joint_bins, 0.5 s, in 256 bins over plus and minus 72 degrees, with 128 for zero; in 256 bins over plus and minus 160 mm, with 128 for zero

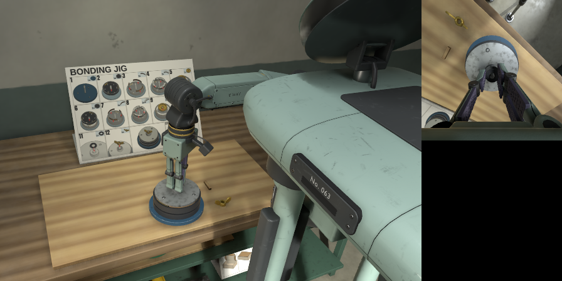R joints 36 103 -69 135 -66 95 -118, 484 180 105, 0 1 -100, -64 76 0, 22. Torso joints 612. Base. Camera -271 462 726, 77 -37 -52, -39 -92 8

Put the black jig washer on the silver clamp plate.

128 128 129 127 129 129 128 73 128 128 128 128
